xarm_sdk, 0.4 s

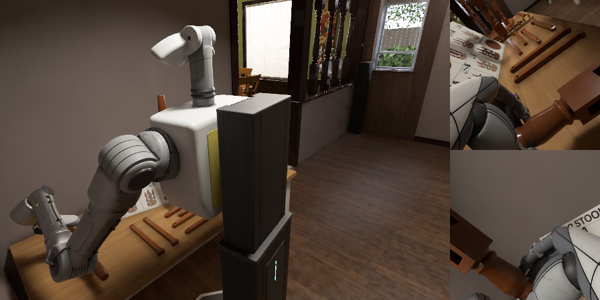R 493 -227 932, 0 100 0, 100 0 0, 31, tips 14 25 134, 25 72 135, 7 72 135, -12 74 132. L 597 224 677, -2 -2 -100, 14 99 -2, 29, tips 15 -26 134, 25 -71 135, 6 -71 135, -12 -74 131. Base. Camera -409 541 1411, 55 -74 -39, -82 -58 -4
right.set_servo_cartesian([492.6, -227.2, 932.2, 21.2, -90.0, -111.5])
right.set_gripper_position(253)
right.move_thumb(14.4, 24.9, 133.6)
right.move_index(24.9, 71.6, 135.2)
right.move_middle(6.6, 72.1, 135.3)
right.move_ring(-12.5, 73.7, 131.6)
left.set_servo_cartesian([597.0, 224.1, 676.9, -178.6, -0.7, 171.8])
left.set_gripper_position(238)
left.move_thumb(14.5, -25.9, 134.0)
left.move_index(25.0, -70.8, 135.3)
left.move_middle(6.5, -71.4, 135.1)
left.move_ring(-11.5, -74.1, 131.4)
base.move(0.0, 0.0, 0.0)

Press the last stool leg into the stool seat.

right.set_servo_cartesian([492.7, -227.4, 932.6, -2.4, -89.9, -87.9])
right.set_gripper_position(132)
right.move_thumb(7.4, 53.9, 123.6)
right.move_index(23.3, 56.7, 130.8)
right.move_middle(6.4, 65.0, 133.1)
right.move_ring(-11.8, 68.7, 130.3)
left.set_servo_cartesian([577.3, 169.1, 732.9, -170.9, -8.7, 179.3])
left.set_gripper_position(115)
left.move_thumb(17.5, -55.8, 124.1)
left.move_index(22.9, -54.6, 130.0)
left.move_middle(6.1, -63.2, 132.2)
left.move_ring(-11.5, -68.3, 129.5)
base.move(0.0, 0.2, 0.0)
